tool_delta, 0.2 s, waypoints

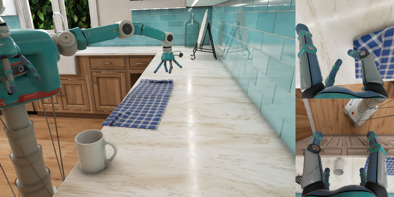R -402 168 601, 0 100 0, 81 0 58, 126, tips 0 -73 123, 72 0 123, 0 72 123, -72 0 123. L 123 345 1385, 5 100 4, 38 2 -92, 24, tips 0 19 124, 95 0 110, 0 -19 123, -96 0 109. Camera 401, -1 36 93, 100 3 0

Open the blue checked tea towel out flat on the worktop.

R500500500 L492497483499495494499t500500500i502500498m500499500r500500500
